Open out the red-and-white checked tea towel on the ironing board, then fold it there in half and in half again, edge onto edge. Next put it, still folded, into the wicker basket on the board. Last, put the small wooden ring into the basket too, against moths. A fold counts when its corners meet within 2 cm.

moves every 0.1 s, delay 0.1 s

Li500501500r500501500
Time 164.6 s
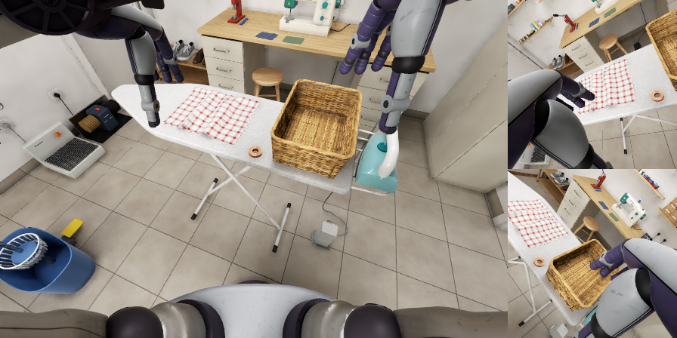C553 R535537310499600500500500600106t516488636i528615637m506616638r482616634 L461552330500600500500500400106t517512636i528385637m506384638r482384634

R496503505t500506501i499494501m500494500r501494500 L496502505500501500500t500494501i499506501m500506500r501506500
R489509512500501500500t500511501i499489501m500488500r501488500 L491506513500502500500t500489501i499511501m500512500r501512500
R480515521501502500500t500511501i499488500m500488500r501488500 L485511522501503500500t500488501i499513500m500512500r501512500
R474520528501502500500t500512500i499490500m500488500r501489500 L479514530502504500500t500488500i499511500m500512500r501512500
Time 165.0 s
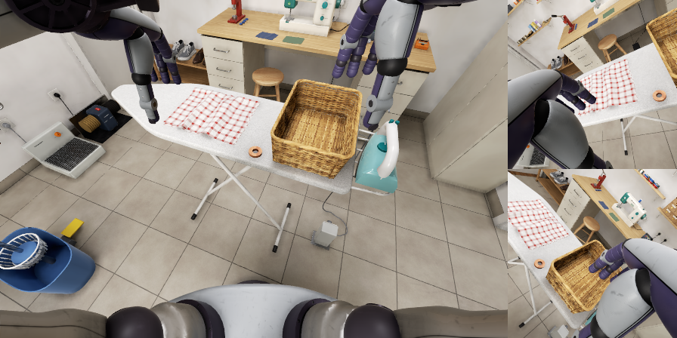C553 R530541315499600500501500600090t517498637i527604638m506605638r483605634 L457555335500600500497500400090t517502637i527396638m505395638r483395634

R469523533501502500500t500511500i499490500m500489500r501489500 L475517535502505500500t500489500i499510500m500511500r501511500
R468525534502503500500t500505500i500498500m500498500r500495500 L474517537502505500500t500495500i500502500m500502500r501506500
R468525534502503500500t501518500i499489500m500494500r500496500 L475517537502505500500t501481499i499511500m500506499r500504500
R467525535502503500500t500502500i500498500m500497500 L474518537502505500500t500498500i500502500m500503500
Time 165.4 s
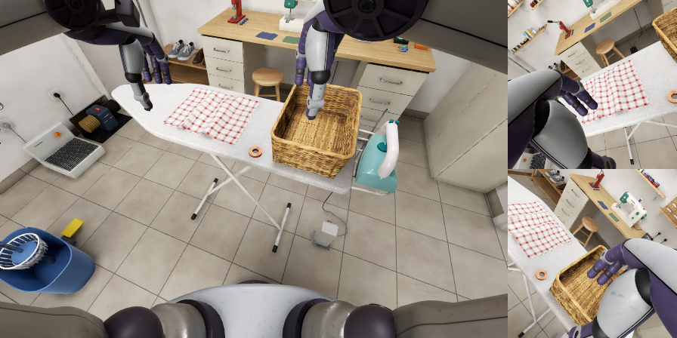C553 R517552329500600501505499600069t517510637i526595638m505597638r484596634 L446562351500600502489502401068t517489637i526406638m506403638r484405634

R467524535502503500500t500509499i500495499m500495499 L474518537502505500500t500488499i499508499m500507499
R467524535502503501500t499494500i500502500m500499500 L474517537502505500500t499507500i500497500m500500501
R468525534502503501500t500495500i500501500 L475517537502505500500m500499500
R468525534502503500500t500494500m500501500 L474517537502505500500
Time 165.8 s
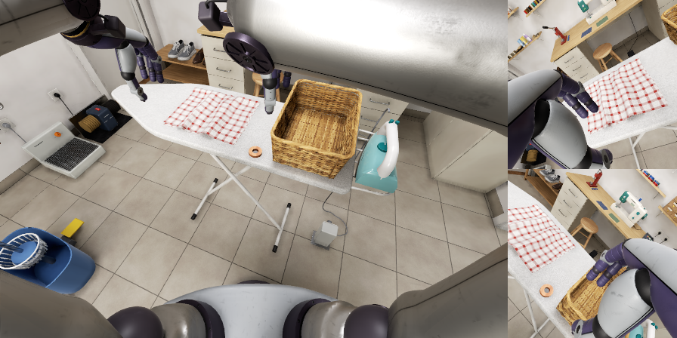C553 R503562345500600503510497599065t516512637i526593638m506593638r484595634 L435570367501600504482504402064t516488637i526408638m505407638r484406634

R468524535502502500500 L474518537501505500500
R468524535502502500500 L474518537502505500500
R467525535502503500500 L474518537502505500500
R467525534502503500500 L474517537502505500500
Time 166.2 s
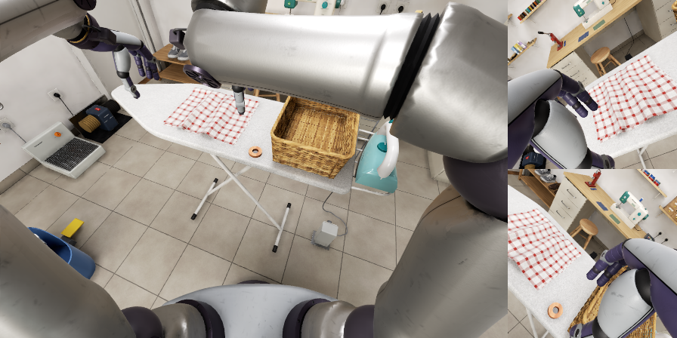C553 R489573360501600505514495599068t516509637i526593638m506594638r484595634 L424578383502600505474506404068t516490637i526407638m505406638r484406634

R467525535502503500500 L474518538501505500500
R468524534502503501500 L474518536501505500500
R471528534502502500500 L477522536502504500500
R476533532502502500500 L481527534502504500500
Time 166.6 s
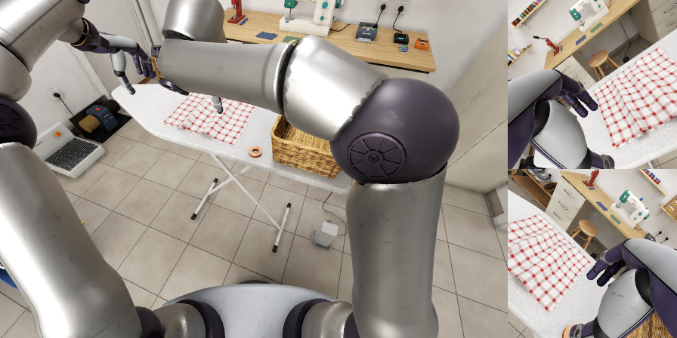C553 R476584375501600507517493598068t516509637i526593638m505594638r484595634 L413586399503600507467507406068t516490637i526407638m506406638r484406634

R483541529 L488536530501503500500
R493546524 L496544524
R501547518 L502546519
R504547515 L504547516
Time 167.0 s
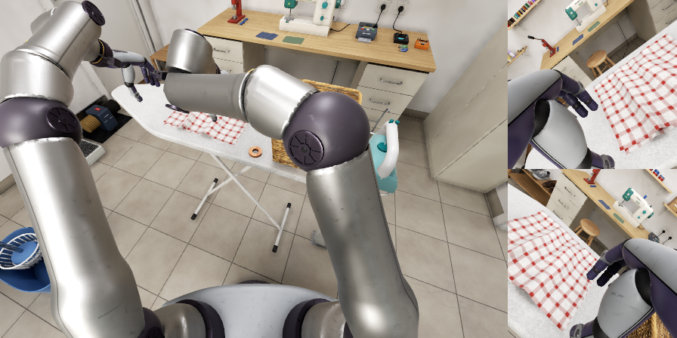C553 R472603386501600508519492598068t517509637i526593638m505594638r484595634 L410604409503600507464508407068t516490637i526407638m506406638r484406634

R505542512 L505542513
R504532510 L504532510
R503519506 L502519506
R501508502
